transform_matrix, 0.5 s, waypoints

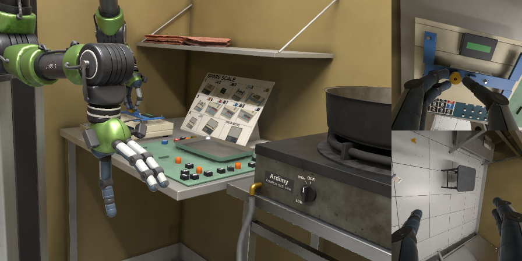R 336 -396 149, 48 -34 -81, 66 -47 59, 126, tips 0 -75 146, 12 74 147, -12 74 147. L 64 728 116, -1 1 -100, 79 -62 -1, 22, tips 0 19 146, 12 -22 148, -12 -17 147. Base. Camera 498 -1077 423, -8 97 -21, 99 9 5
right matrix: 0.576 0.663 0.478 0.336 0.817 -0.467 -0.338 -0.396 0.000 0.586 -0.811 0.149; gripper: 0.126; thumb: 0.000 -0.075 0.146; index: 0.012 0.074 0.147; middle: -0.012 0.074 0.147
left matrix: 0.616 0.787 -0.006 0.064 0.787 -0.616 0.010 0.728 0.004 -0.010 -1.000 0.116; gripper: 0.022; thumb: 0.000 0.019 0.146; index: 0.012 -0.022 0.148; middle: -0.012 -0.017 0.147
base: 0.000 0.000 0.000

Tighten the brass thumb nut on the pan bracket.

right matrix: 0.570 0.668 0.479 0.335 0.822 -0.463 -0.332 -0.397 0.000 0.583 -0.812 0.148
left matrix: -0.632 0.775 0.000 0.063 0.775 0.632 0.001 0.729 0.001 0.001 -1.000 0.118; gripper: 0.019; index: 0.012 -0.019 0.146
